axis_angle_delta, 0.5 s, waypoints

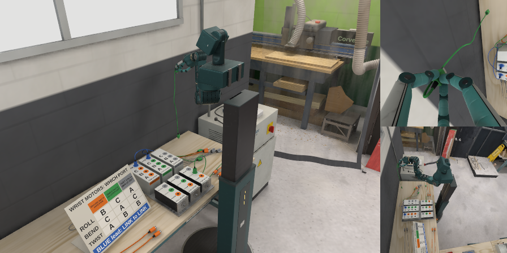R 531 -280 632, 72 13 -68, -48 80 -36, 10, tips 0 -19 150, -1 -1 149, -17 10 150. Base. Camera -755 1187 1252, 56 -68 -48, -78 -63 -2

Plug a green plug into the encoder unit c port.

position: -0.8 -0.7 -1.8; gripper: 0.0; thumb: -0.1 2.1 -1.2; index: -0.4 -0.2 -0.2; middle: 2.1 -2.3 -1.8
base: 0.0 0.0 0.0
